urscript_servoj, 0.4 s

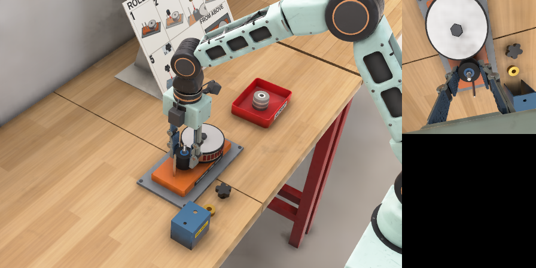R joints 6 36 19 94 -14 53 -73, 552 68 935, 0 0 -100, -100 0 0, 44. Torso joints 352. Base. Camera 27 882 1890, 38 -63 -67, -83 -56 7
servoj([0.1044, 0.6231, 0.3237, 1.6366, -0.2358, 0.9256, -1.2691])
rq_move(173)
set_torso([0.352])
set_base([0.000, 0.000, 0.0000])

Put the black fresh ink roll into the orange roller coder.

servoj([0.0988, 0.6418, 0.3187, 1.6428, -0.2437, 0.9007, -1.2616])
rq_move(191)
